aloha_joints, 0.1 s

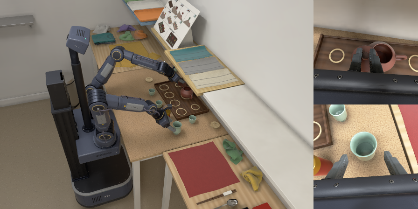R joints 11 -5 5 119 -38 26 23, 459 -317 878, 64 -9 -76, -14 -99 0, 76. L joints -30 42 -5 70 -54 42 55, 684 39 924, 74 5 -67, 7 -100 -1, 15. Torso joints 314. Base. Camera -40 -1308 1993, 28 70 -65, 94 -34 3
[-0.527, 0.726, -0.090, 1.229, -0.945, 0.733, 0.968, 0.13, 0.191, -0.081, 0.081, 2.084, -0.658, 0.448, 0.401, 0.69, 0.314, 0.000, 0.000, 0.000]

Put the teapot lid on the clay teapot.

[-0.534, 0.791, -0.072, 1.133, -0.923, 0.764, 0.943, 0.10, 0.191, -0.081, 0.081, 2.084, -0.656, 0.448, 0.400, 0.69, 0.314, 0.000, 0.000, 0.000]
